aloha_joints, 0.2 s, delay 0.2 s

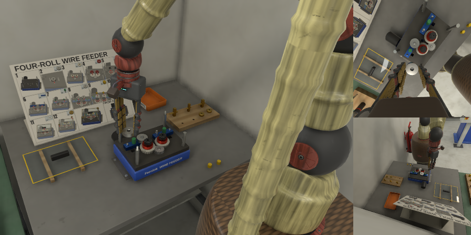R joints -24 7 37 99 1 37 70, 486 205 182, 0 1 -100, -73 -69 -1, 38. Torso joints 281. Base. Camera -198 441 726, 71 -42 -57, -46 -88 8
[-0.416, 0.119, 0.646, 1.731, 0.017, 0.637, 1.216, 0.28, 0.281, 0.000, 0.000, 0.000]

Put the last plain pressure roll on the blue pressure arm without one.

[-0.230, 0.158, 0.658, 1.708, 0.006, 0.612, 0.841, 0.22, 0.281, 0.000, 0.000, 0.000]
